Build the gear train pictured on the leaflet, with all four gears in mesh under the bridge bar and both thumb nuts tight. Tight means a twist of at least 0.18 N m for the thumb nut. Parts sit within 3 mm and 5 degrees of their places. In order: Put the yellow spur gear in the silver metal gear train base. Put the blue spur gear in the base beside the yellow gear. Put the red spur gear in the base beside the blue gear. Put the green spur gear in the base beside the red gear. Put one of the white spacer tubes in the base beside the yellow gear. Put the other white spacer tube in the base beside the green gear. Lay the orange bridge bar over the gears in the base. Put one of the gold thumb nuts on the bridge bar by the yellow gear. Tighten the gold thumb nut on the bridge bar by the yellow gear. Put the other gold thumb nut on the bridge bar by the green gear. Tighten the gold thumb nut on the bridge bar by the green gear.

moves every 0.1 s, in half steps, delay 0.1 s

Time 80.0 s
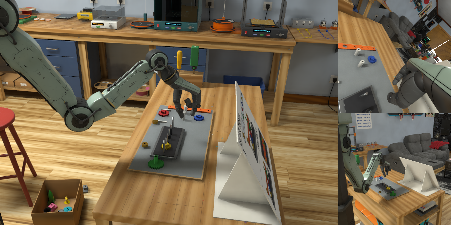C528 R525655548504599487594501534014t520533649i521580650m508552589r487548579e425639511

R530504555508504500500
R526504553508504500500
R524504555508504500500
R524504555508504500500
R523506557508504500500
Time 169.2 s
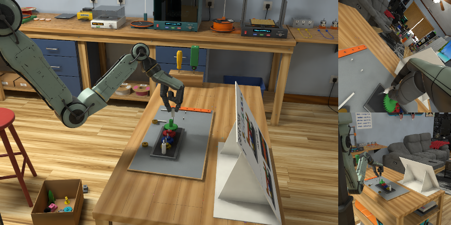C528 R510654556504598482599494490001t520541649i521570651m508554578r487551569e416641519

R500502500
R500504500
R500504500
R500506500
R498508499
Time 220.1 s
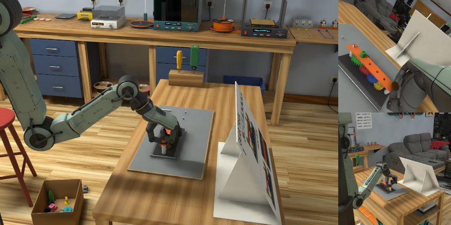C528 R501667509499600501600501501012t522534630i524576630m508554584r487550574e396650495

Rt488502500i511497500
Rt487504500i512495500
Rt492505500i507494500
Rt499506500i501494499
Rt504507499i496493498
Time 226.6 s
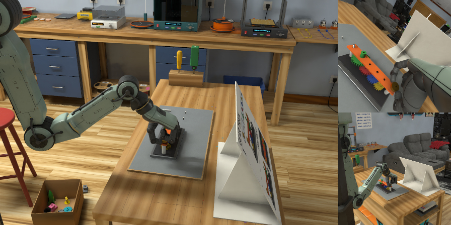C528 R502667509499600501600501501004t508539629i537570630m508554584r487550574e396650495

Rt505504499
Rt506503499i496497498
Rt507503498i495497497
Rt508503498i494497497
Rt509503498i494497498
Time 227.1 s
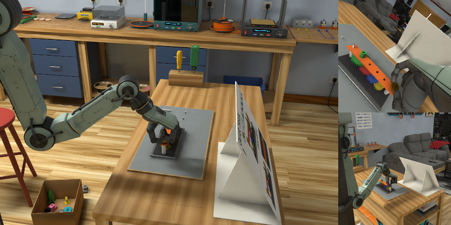C528 R502666509499600501600501501004t512539630i533570631m508554584r487550574e396650495

Rt509504498i495496498
Rt508504498i496496498
Rt507505497
Rt503499499i498501499
Rt502498499i499504499
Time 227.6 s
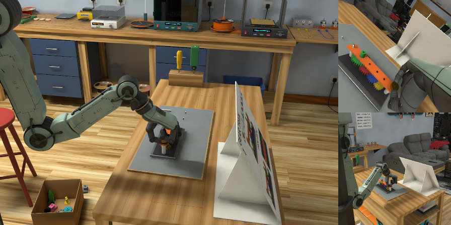C528 R501667509499600501600501501009t520536630i525573631m508554584r487550574e396650495

Rt501498499i500504499
Rt497499499i504502500
Rt491500500i509499500
Rt487502500i512496500
Rt488504500i510495500
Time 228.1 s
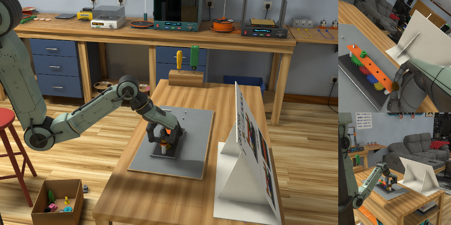C528 R501667509499600501600501501013t519533629i529577630m508554584r487550574e396650495

Rt494505500i504495500
Rt501507499i499494499
Rt505508499i496492498
Rt506506499i496494498
hold
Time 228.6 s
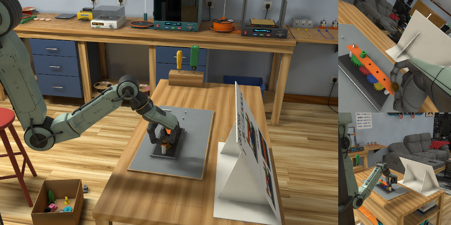C528 R502667509499600501600501501002t509540629i536569630m508554584r487550574e396650495

Rt506503499i496497498
Rt507503498i495497498
Rt508502498i495497498
Rt508503498i494497498
Rt509504498i495497498
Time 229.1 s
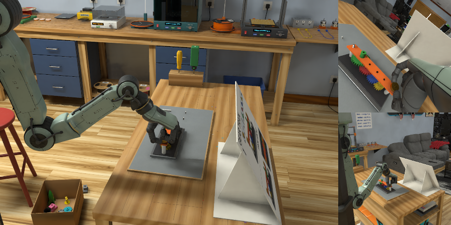C528 R502667509499600501600501501005t513538629i532571630m508554584r487550574e396650495

Rt509504498i495496498
Ri496495498
Rt504499499i497500499
Rt502499499i499503499
Rt501498499i500504500
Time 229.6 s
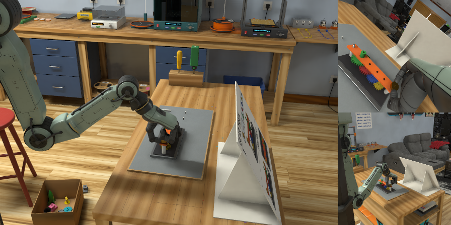C528 R501667509499600501600501501010t521535630i524574631m508554584r487550574e396650495

Rt499498499i502503500
Rt494500500i507501500
Rt488502500i511497500
Rt487504500i512495500
Rt492505500i507495500
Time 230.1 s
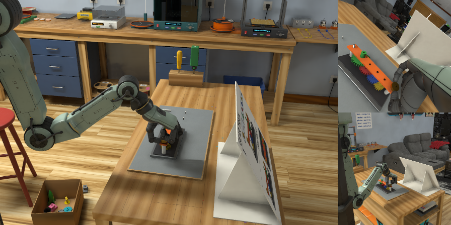C528 R501667509499600501600501501013t516533630i531577630m508554584r487550574e396650495

Rt499506499i501494499
Rt504507499i496493498
Rt505507499i495493498
Rt505505499
Rt506504499i497496498
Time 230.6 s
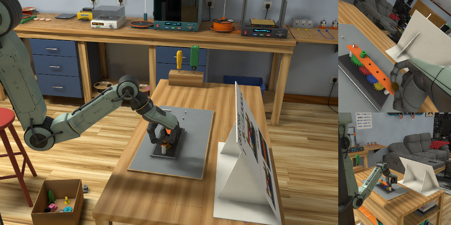C528 R502667509499600501600501501002t510540629i536569630m508554584r487550574e396650495

Rt507503499i496497498
Rt508503498i495497498
Rt508503498i494497498
Rt508503497i494497497
Rt509504497i495496497
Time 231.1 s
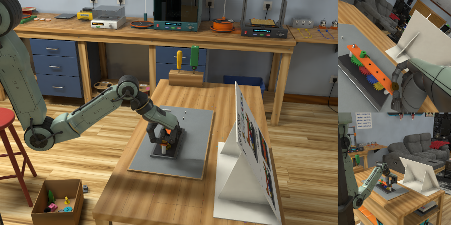C528 R502667509499600501600501501006t514537630i531571631m508554584r487550574e396650495

Ri496496497
Rt507505498i498495498
Rt503499500i499501500
Rt502498499i500504500
Rt500498499
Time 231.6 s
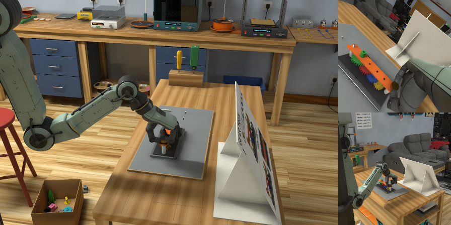C528 R501667509499600501600501501010t522535630i524574631m508554584r487550574e396650495

Rt496499499i505502500
Rt490501500i510499500
Rt487503500i512496500
Rt489504500i508495500
Rt496505499i503494499
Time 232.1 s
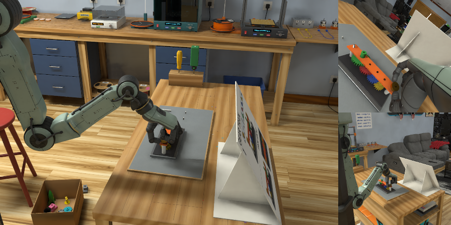C528 R501667509499600501600501501012t515533629i532577631m508554584r487550574e396650495

Rt502507499i498493498
Rt505508499i495492498
Rt505505499
Rt505504499
Rt506503499i496497498
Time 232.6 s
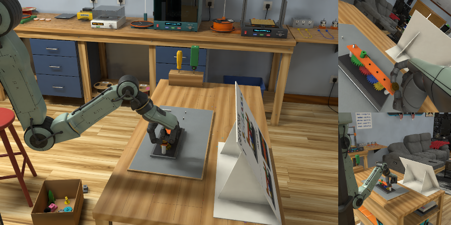C528 R502667509499600501600501501002t510540629i536569630m508554584r487550574e396650495

Rt507503499i495497498
Rt508503498i494497497
Rt508503498i494497498
Rt509504497i495496497
Rt508505498i496496498
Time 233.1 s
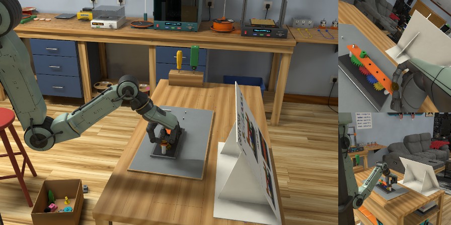C528 R502667509498600501600502501007t515537630i529572631m508554584r487550574e396650495

Rt507505497
Rt504499499i498500499
Rt503498499i499503499
Rt501498499i499504499
Rt498499499i503503500
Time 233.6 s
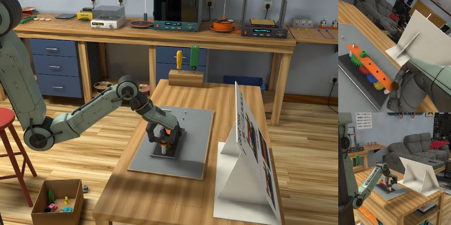C528 R501667509499600501600501501011t522534630i524575630m508554584r487550574e396650495

Rt492500500i508500500
Rt488502500i512497500
Rt487504500i510495500
Rt493505500i505495500
Rt500506499i500494499
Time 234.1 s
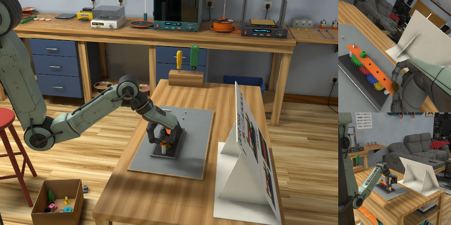C528 R502667509499600501600501501010t510535629i536574630m508554584r487550574e396650495

Rt504508499i496492498
Rt505507499i496493498
Rt505504500
Rt506503499i496496498
Rt506503498i495497498
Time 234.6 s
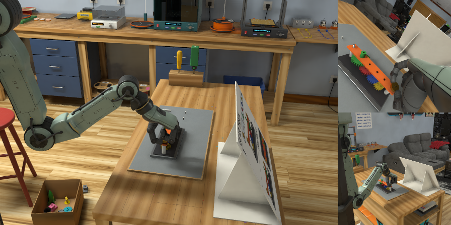C528 R502667509499600501600501501002t510540629i536569630m508554584r487550574e396650495

Rt507503498i494497498
Rt508503498i494497498
Rt509504498i495497498
Rt509504498i495496498
Rt508505497
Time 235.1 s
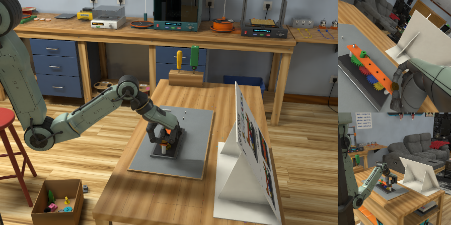C528 R502667509499600501600501501007t515537630i529572631m508554584r487550574e396650495

hold
Rt503499499i499502499
Rt501497499i499505499
Rt500498499i501504499
Rt495499500i506502500
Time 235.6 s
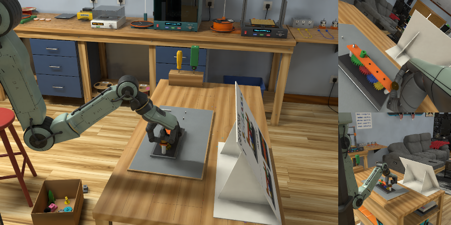C528 R501667509499600501600501501010t522535630i524575630m508554584r487550574e396650495

Rt489502500i510498500
Rt487503500i512495500
Rt490505500i507494500
Rt497506500i502494500
Rt503507499i497493499
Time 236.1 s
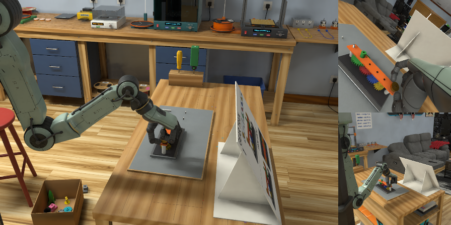C528 R502667509499600501600501501008t509536629i537573630m508554584r487550574e396650495

Rt506508498i496493498
Rt505505499i496495498
Rt505504499
Rt506503499i496496498
Rt507502498i495497498
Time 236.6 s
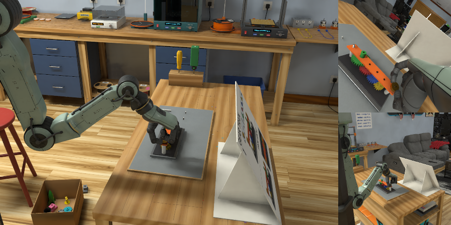C528 R502667509499600501600501501002t510540630i535569630m508554584r487550574e396650495

Rt508503498i494497498
Rt509503498i494497498
Rt509504497i495496497
Rt508505497i496496497
Rt507505497
